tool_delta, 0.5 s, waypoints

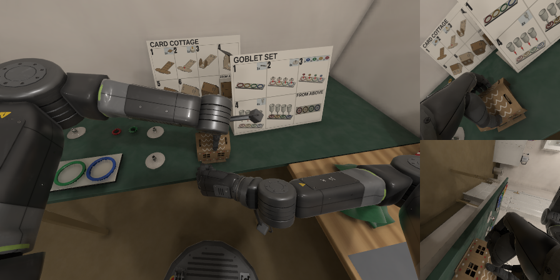R -10 419 221, -21 49 84, -96 5 -27, 0, tips 21 44 80, 17 48 125, 6 43 74, -10 40 66, -22 39 59. L 9 391 337, -1 100 2, 10 2 -99, 72, tips 15 -4 124, 21 -90 125, 4 -90 125, -12 -90 122, -27 -92 108. Base. Head 3 40. Camera 471, -1 77 64, 100 1 0

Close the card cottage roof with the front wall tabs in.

R500500500t500500500i500501501m500500500r500500500l500500500 L499502482498500501516t500511501i500489500m502489500r500489500l500491496 B500500500
